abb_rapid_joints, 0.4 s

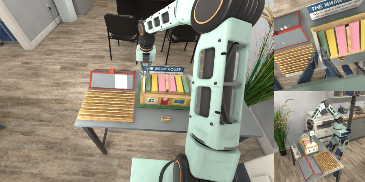R joints 5 40 28 89 -21 56 29, 562 137 184, 1 0 -100, 1 -100 0, 11. Torso joints 406. Base. Camera -4 141 730, 63 5 -78, 7 -100 0
MoveAbsJ [4.7,39.9,27.9,89.0,-21.3,56.1,28.7], vmax, fine, tool0;
g_MoveTo 10.8;
Set_torso [406.1];
Set_base [0.0,0.0,0.0];

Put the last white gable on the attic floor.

MoveAbsJ [4.7,40.2,27.8,88.9,-21.3,55.8,28.7], vmax, fine, tool0;
g_MoveTo 0.0;
Set_base [-0.1,0.1,0.0];
